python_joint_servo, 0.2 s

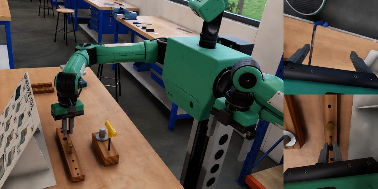R joints 83 23 -84 86 -97 93 -30, 634 -67 980, 0 0 -100, 100 5 0, 12. L joints 122 90 -90 132 -67 113 -133, 332 418 1172, 0 0 -100, 0 100 0, 110. Torso joints 657. Base. Camera 893 802 1592, -50 -75 -43, -85 51 11
right.servo_j([1.450, 0.402, -1.467, 1.506, -1.687, 1.619, -0.524])
right.gripper.move(0.012)
left.servo_j([2.132, 1.575, -1.566, 2.310, -1.169, 1.980, -2.322])
left.gripper.move(0.110)
torso.move(0.657)
base.move(0.000, 0.000, 0.000)

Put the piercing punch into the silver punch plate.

right.servo_j([1.455, 0.400, -1.464, 1.505, -1.682, 1.624, -0.523])
right.gripper.move(0.000)
